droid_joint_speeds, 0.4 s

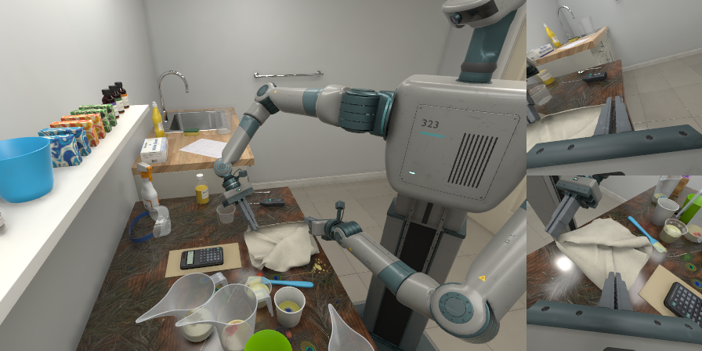R joints 96 114 -139 101 129 -58 -120, 190 -534 848, 13 66 -74, 98 -18 1, 3. L joints 41 -15 -117 95 46 -21 -14, 25 -384 841, -52 -74 -42, -76 62 -16, 7. Torso joints 797. Camera 862 -38 1508, -73 -50 -46, -56 83 0

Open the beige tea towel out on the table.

[0.02, -0.02, -0.03, -0.03, 0.01, 0.01, -0.01, 0.99, 0.04, 0.04, 0.05, 0.09, 0.00, -0.03, 0.02, 0.88, 0.000]
